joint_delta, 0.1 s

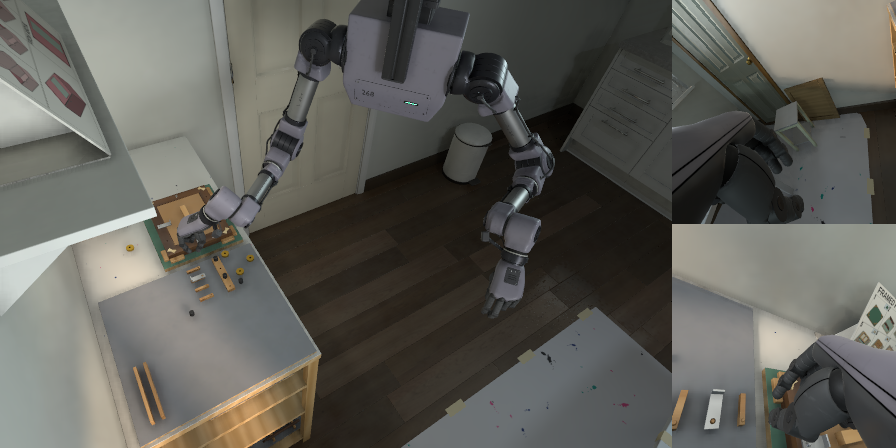R joints 3 14 83 -24 -73 76, 447 -473 96, 3 -3 -100, 34 -94 4, 2, tips 15 34 125, 22 59 126, 5 44 74, -11 40 66, -27 38 60. L joints -20 42 122 25 -59 24, 402 402 202, 1 0 -100, -100 1 -1, 34, tips 15 -23 124, 23 -71 125, 5 -71 125, -11 -40 66, -27 -38 60. Torso joints 709. Base. Camera 1125 125 1142, -66 -15 -73, -30 95 8

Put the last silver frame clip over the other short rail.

R567462393446544505499t500500500i500500500m500500500r500500500l500500500 L500502500503501501501t500500500i500500500m500500499r500500500l500500499 B500500500
